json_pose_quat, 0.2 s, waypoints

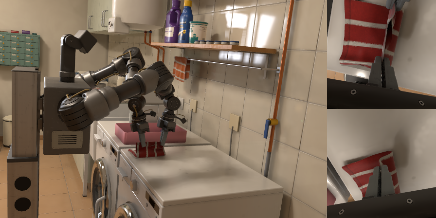R 520 24 915, -16 -2 -99, 10 -100 0, 3. L 415 11 915, 22 2 -98, 10 -99 0, 4. Base. Camera -46 -1429 1375, 35 92 -18, 94 -34 8
{"right": {"position": [0.520, 0.024, 0.915], "rotation": [0.006, 0.995, 0.050, -0.082], "gripper": 0.003}, "left": {"position": [0.415, 0.011, 0.915], "rotation": [0.005, -0.993, -0.050, -0.111], "gripper": 0.004}, "base": [0.000, 0.000, 0.000]}

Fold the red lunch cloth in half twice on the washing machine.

{"right": {"position": [0.519, 0.035, 0.912], "rotation": [0.003, 0.996, 0.050, -0.080], "gripper": 0.006}, "left": {"position": [0.413, 0.023, 0.912], "rotation": [0.006, -0.993, -0.051, -0.111], "gripper": 0.006}}
